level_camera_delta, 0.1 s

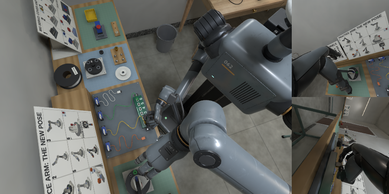R 42 954 171, -85 40 -34, 27 -22 -94, 2, tips 15 32 107, 25 57 109, 6 45 63, -14 43 56. L 54 531 9, 0 100 0, 75 0 66, 96, tips 17 13 122, 29 -106 123, 6 -107 125, -18 -107 121. Camera 993, 5 94 33, 100 -5 0

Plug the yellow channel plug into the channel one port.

R499507500500500500498t505515493i499485491m500500500r500499501 L499501499500500500500
